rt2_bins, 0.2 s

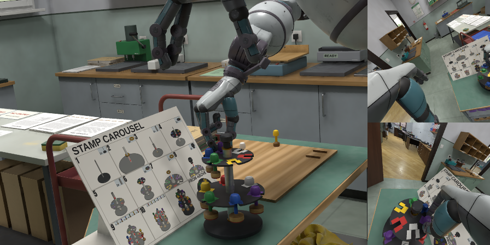R 643 204 210, -10 13 -99, 79 61 0, 6, tips 21 39 153, 24 76 155, 9 55 79. L 511 605 488, 0 0 -100, -100 0 0, 119, tips 21 14 152, 30 -130 154, 6 -130 154. Base. Camera 241 1377 590, 38 -89 -25, -93 -37 -10

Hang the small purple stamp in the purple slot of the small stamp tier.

0 130 130 127 128 128 145 255 128 128 128 128 128 128 128 128 128 128 128 128 128 128 128 0 128 128 128 128 128 128 128 128 128 128 128 128
